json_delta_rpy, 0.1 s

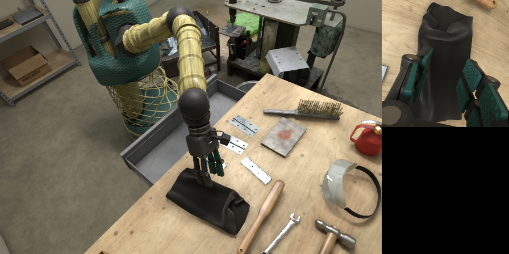R 459 -1132 1007, 9 -47 -88, -67 -68 30, 47. Camera 469 -1481 1673, -7 63 -77, 99 -4 -13

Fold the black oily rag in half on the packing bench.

{"arm": {"position": {"x": -8.7, "y": 3.6, "z": -1.1}, "rotation": {"roll": 1.0, "pitch": 1.8, "yaw": 3.6}, "grip": 0.45}}
